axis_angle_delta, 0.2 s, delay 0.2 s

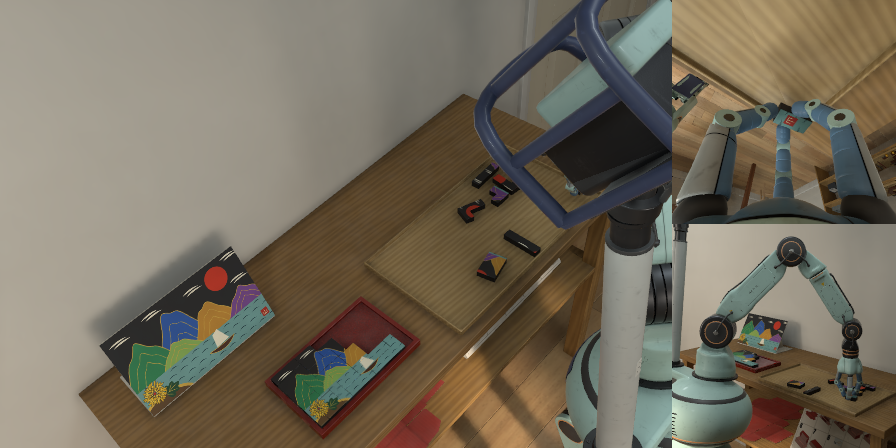R 309 -342 60, 0 0 -100, 15 -99 0, 21, tips 0 -16 146, 17 9 146, -17 9 146. Base. Camera -226 748 1221, 56 -40 -73, -69 -71 -13

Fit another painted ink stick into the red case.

position: 1.5 11.0 0.9; rotation: 0.01 0.01 1.00 14.4; gripper: 0.6; thumb: 0.0 0.2 -0.1; index: -0.3 -0.2 -0.1; middle: 0.5 -0.2 -0.2
base: 0.0 0.0 0.0
